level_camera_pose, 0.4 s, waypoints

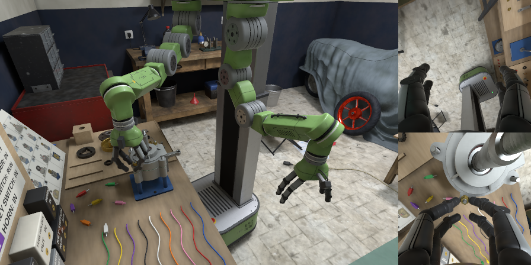R -225 487 591, 0 100 0, 100 0 -6, 16, tips 18 -16 147, 18 16 146, -18 16 147, -18 -16 146. L 340 575 535, 0 100 0, -100 0 -3, 126, tips 18 74 147, 18 -74 147, -18 -74 147, -18 74 147. Base. Camera 645, 0 52 85, 100 1 0
R444622398500600500600500494016t500500500i500500500m500500500r500500500 L585644384500600500400500497126t500500500i500500500m500500500r500500500 B500500500

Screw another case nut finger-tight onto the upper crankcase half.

R444622398500600500600500494006t500505500i500495500m500494500r500504500
